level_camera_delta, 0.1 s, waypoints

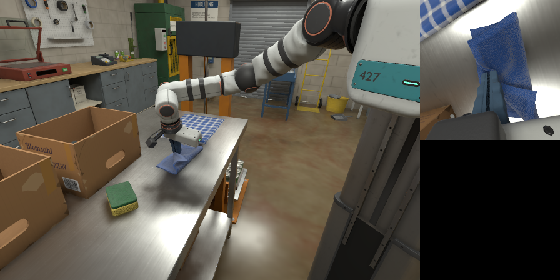R -112 393 728, 6 93 37, 91 10 -40, 2. Camera 429, 1 44 90, 100 -3 0

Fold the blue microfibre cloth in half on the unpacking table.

R494503502499499499498
